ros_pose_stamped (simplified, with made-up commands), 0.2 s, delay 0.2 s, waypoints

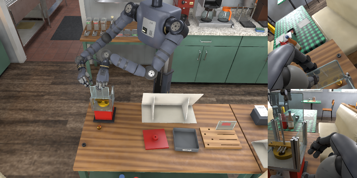R 561 -157 999, -18 65 -74, 79 54 28, 41, tips 15 19 124, 24 75 125, 6 75 125, -10 40 66, -21 39 60. L 609 54 1119, 16 -7 -98, -68 -73 -6, 0, tips 14 -39 123, 22 -51 125, 5 -51 124, -10 -43 56, -22 -42 51. Base. Camera 1126 972 2000, -51 -56 -65, -75 66 1
right_pose: {position: {x: 0.5609, y: -0.1574, z: 0.9988}, orientation: {x: -0.393, y: -0.847, z: -0.274, w: 0.232}}
right_gripper: {position: 0.0409}
right_thumb: {thumb_x: 0.0152, thumb_y: 0.0189, thumb_z: 0.1245}
right_index: {index_x: 0.0240, index_y: 0.0748, index_z: 0.1253}
right_middle: {middle_x: 0.0061, middle_y: 0.0748, middle_z: 0.1254}
right_ring: {ring_x: -0.0096, ring_y: 0.0400, ring_z: 0.0659}
right_little: {little_x: -0.0213, little_y: 0.0387, little_z: 0.0598}
left_pose: {position: {x: 0.6093, y: 0.0541, z: 1.1187}, orientation: {x: 0.926, y: -0.367, z: 0.089, w: 0.004}}
left_gripper: {position: 0.0000}
left_thumb: {thumb_x: 0.0142, thumb_y: -0.0389, thumb_z: 0.1232}
left_index: {index_x: 0.0222, index_y: -0.0508, index_z: 0.1251}
left_middle: {middle_x: 0.0054, middle_y: -0.0514, middle_z: 0.1244}
left_ring: {ring_x: -0.0099, ring_y: -0.0428, ring_z: 0.0560}
left_little: {little_x: -0.0218, little_y: -0.0418, little_z: 0.0508}
base: {forward: 0.0000, left: 0.0000, turn_left: 0.000}

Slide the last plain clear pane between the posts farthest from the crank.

right_pose: {position: {x: 0.5612, y: -0.1568, z: 0.9981}, orientation: {x: -0.393, y: -0.847, z: -0.274, w: 0.232}}
right_gripper: {position: 0.0420}
right_thumb: {thumb_x: 0.0152, thumb_y: 0.0185, thumb_z: 0.1244}
right_index: {index_x: 0.0240, index_y: 0.0753, index_z: 0.1253}
right_middle: {middle_x: 0.0061, middle_y: 0.0753, middle_z: 0.1253}
right_ring: {ring_x: -0.0096, ring_y: 0.0399, ring_z: 0.0658}
right_little: {little_x: -0.0213, little_y: 0.0386, little_z: 0.0598}
left_pose: {position: {x: 0.6085, y: 0.0538, z: 1.1145}, orientation: {x: 0.925, y: -0.367, z: 0.095, w: 0.006}}
left_thumb: {thumb_x: 0.0159, thumb_y: -0.0569, thumb_z: 0.1160}
left_index: {index_x: 0.0202, index_y: -0.0397, index_z: 0.1202}
left_middle: {middle_x: 0.0054, middle_y: -0.0434, middle_z: 0.1200}
left_ring: {ring_x: -0.0101, ring_y: -0.0422, ring_z: 0.0564}
left_little: {little_x: -0.0215, little_y: -0.0418, little_z: 0.0508}
base: {forward: 0.0000, left: 0.0002, turn_left: 0.001}
